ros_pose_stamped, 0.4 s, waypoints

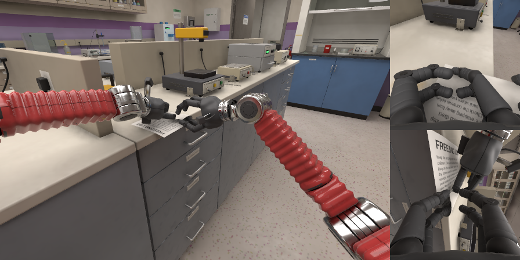R 753 -67 967, 66 69 -31, 21 22 95, 15, tips 18 -16 146, 18 16 147, -18 15 147, -18 -15 146. L 837 0 955, 83 -39 -41, -42 -91 0, 0, tips 1 0 147, 18 -11 108, -18 -11 108, -18 11 108. Camera 178 -14 1201, 88 -14 -45, -15 -99 0
right_pose: {position: {x: 0.7530, y: -0.0672, z: 0.9668}, orientation: {x: 0.299, y: 0.751, z: 0.546, w: 0.221}}
right_gripper: {position: 0.0153}
right_thumb: {thumb_x: 0.0181, thumb_y: -0.0157, thumb_z: 0.1464}
right_index: {index_x: 0.0184, index_y: 0.0156, index_z: 0.1465}
right_middle: {middle_x: -0.0184, middle_y: 0.0154, middle_z: 0.1465}
right_ring: {ring_x: -0.0184, ring_y: -0.0154, ring_z: 0.1463}
left_pose: {position: {x: 0.8367, y: 0.0001, z: 0.9549}, orientation: {x: 0.820, y: -0.180, z: 0.530, w: 0.119}}
left_gripper: {position: 0.0000}
left_thumb: {thumb_x: 0.0006, thumb_y: 0.0000, thumb_z: 0.1473}
left_index: {index_x: 0.0184, index_y: -0.0110, index_z: 0.1083}
left_middle: {middle_x: -0.0184, middle_y: -0.0113, middle_z: 0.1080}
left_ring: {ring_x: -0.0184, ring_y: 0.0109, ring_z: 0.1082}

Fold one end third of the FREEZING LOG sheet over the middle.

right_pose: {position: {x: 0.7407, y: -0.0789, z: 0.9681}, orientation: {x: 0.299, y: 0.751, z: 0.546, w: 0.221}}
right_gripper: {position: 0.0000}
right_thumb: {thumb_x: 0.0181, thumb_y: -0.0061, thumb_z: 0.1427}
right_index: {index_x: 0.0184, index_y: 0.0013, index_z: 0.1408}
right_middle: {middle_x: -0.0184, middle_y: 0.0011, middle_z: 0.1409}
right_ring: {ring_x: -0.0184, ring_y: -0.0015, ring_z: 0.1407}
left_pose: {position: {x: 0.8373, y: 0.0007, z: 0.9527}, orientation: {x: 0.820, y: -0.179, z: 0.530, w: 0.118}}
left_thumb: {thumb_x: 0.0006, thumb_y: -0.0001, thumb_z: 0.1472}
left_index: {index_x: 0.0184, index_y: -0.0109, index_z: 0.1082}
left_middle: {middle_x: -0.0184, middle_y: -0.0119, middle_z: 0.1084}
left_ring: {ring_x: -0.0184, ring_y: 0.0117, ring_z: 0.1084}
